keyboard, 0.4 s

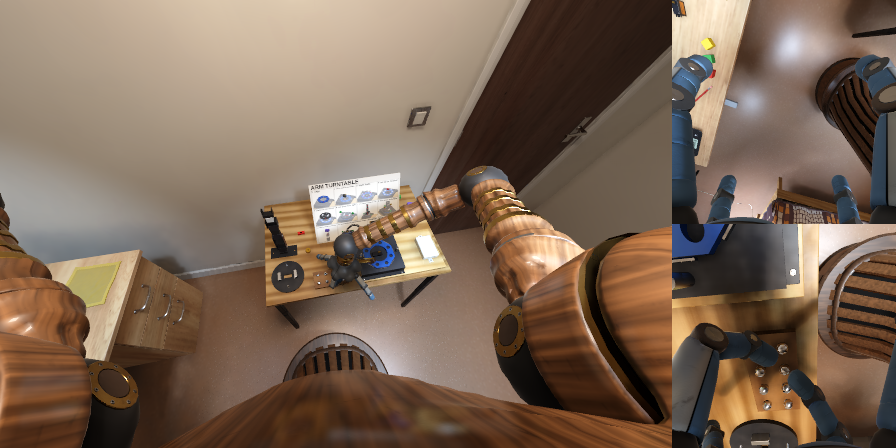R 33 935 342, 0 100 0, -63 0 -77, 23, tips 0 -22 162, 146 0 157, 0 20 162, -140 0 162. L -660 568 -195, 1 100 0, 19 -1 98, 195, tips 0 110 179, 110 0 179, 0 -110 179, -110 0 179. Base. Camera 988, 0 84 55, 100 0 0

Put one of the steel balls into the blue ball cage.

R> a1 f24 w2 thumb 0 1 2 index 1 0 -1 middle 0 4 2
